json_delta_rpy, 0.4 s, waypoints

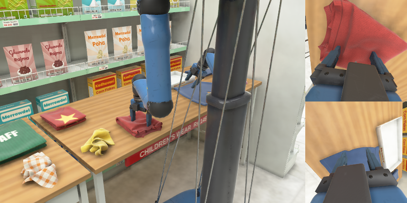R 398 -290 929, 47 20 -86, 88 -3 48, 60. L 314 139 825, 0 0 -100, 94 34 0, 94. Base. Camera -702 770 1454, 75 -53 -40, -58 -82 -1

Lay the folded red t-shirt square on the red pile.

{"right": {"position": {"x": 0.1, "y": 0.0, "z": 0.0}, "rotation": {"roll": 0.0, "pitch": 0.2, "yaw": 0.0}}, "left": {"position": {"x": -19.5, "y": -3.4, "z": -0.3}, "rotation": {"roll": 0.1, "pitch": 0.0, "yaw": 6.0}}, "base": {"forward": 0.3, "left": -0.1, "turn_left": 0.1}}
